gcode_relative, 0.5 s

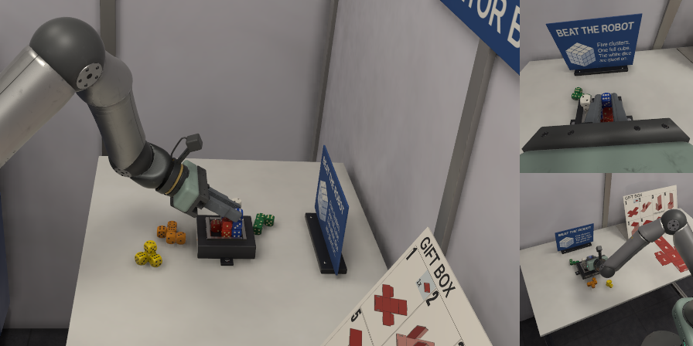R 547 -371 86, 30 -81 -51, -94 -34 0, 18. Base. Camera -645 -651 843, 86 17 -48, 24 -97 9

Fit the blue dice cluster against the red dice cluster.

G91 G1 X0.1 Y0.3 Z-0.6 A0.0 B0.0 C0.0 S32.6
